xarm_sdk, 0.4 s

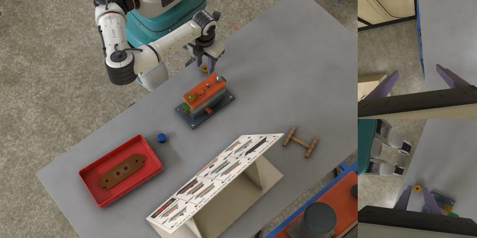R 337 -85 949, 0 0 -100, 98 21 0, 41. L 493 453 1059, 0 0 -100, 0 -100 0, 128. Base. Camera 1082 -727 2562, -36 24 -90, 65 76 -6
right.set_servo_cartesian([336.7, -85.3, 948.6, -179.9, 0.0, 102.1])
right.set_gripper_position(269)
left.set_servo_cartesian([493.3, 453.0, 1058.7, -180.0, -0.1, 0.1])
left.set_gripper_position(850)
base.move(0.0, 0.0, 0.0)

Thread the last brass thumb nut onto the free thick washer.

right.set_servo_cartesian([337.0, -85.5, 939.1, -179.9, 0.0, 102.1])
left.set_servo_cartesian([493.4, 453.0, 1058.7, -180.0, 0.0, 0.1])
